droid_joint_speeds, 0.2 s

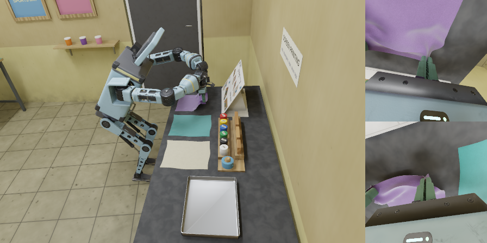R joints 121 15 -80 70 80 -95 54, 630 -84 67, 8 0 -100, -1 -100 0, 3. L joints 133 12 -101 66 -81 83 -127, 634 64 69, 9 -1 -100, 0 100 -1, 3. Torso joints 309. Base. Camera 759 -1808 1112, -14 80 -58, 99 12 -9

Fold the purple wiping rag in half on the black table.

[0.06, 0.21, 0.06, 0.57, -0.04, -0.06, 0.34, 0.96, 0.16, 0.22, 0.03, 0.56, -0.06, -0.02, 0.35, 0.95, 0.000, 0.000, 0.000, 0.00]
